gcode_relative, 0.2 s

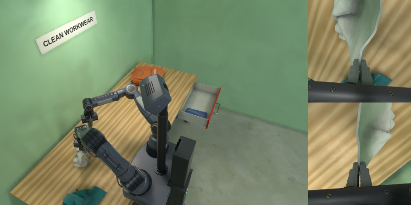R 587 -73 1023, 9 12 -99, 60 79 15, 3. L 485 121 1023, 15 5 -99, -91 -37 -16, 3. Base. Camera -269 627 2184, 31 -67 -68, -91 -41 -1

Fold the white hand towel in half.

T1 G91 G1 X-7.0 Y-11.2 Z30.1 A0.5 B-0.3 C-6.6 S4.8
T2 G91 G1 X5.1 Y-2.6 Z29.8 A0.1 B-0.2 C-1.9 S0.0
